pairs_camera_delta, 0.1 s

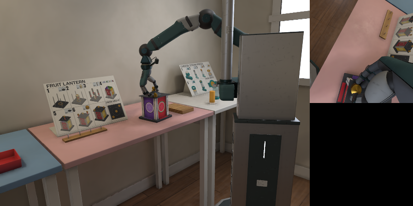R -4 -65 1336, 60 70 39, -72 68 -12, 24, tips 16 29 124, 21 67 125, 4 69 125. Base. Camera 437, -4 -97 -24

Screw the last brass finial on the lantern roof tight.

position x=+3 y=+0 z=-1 rotation rx=-1.5 ry=-26.6 rz=-7.0 grip=+5 thumb thumb_x=+0 thumb_y=-3 thumb_z=+0 index index_x=+0 index_y=+3 index_z=+0 middle middle_x=+0 middle_y=+0 middle_z=+0 | base forward=+0 left=+0 turn_left=+0.0
